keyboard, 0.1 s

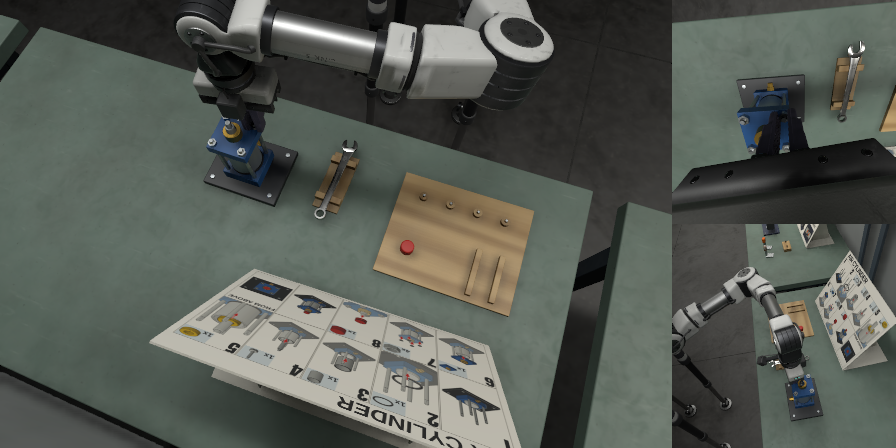R -169 608 392, 0 100 0, 98 0 -21, 12. Base. Camera 747, -5 94 33, 100 5 0

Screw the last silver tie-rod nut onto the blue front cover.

> e5 x12
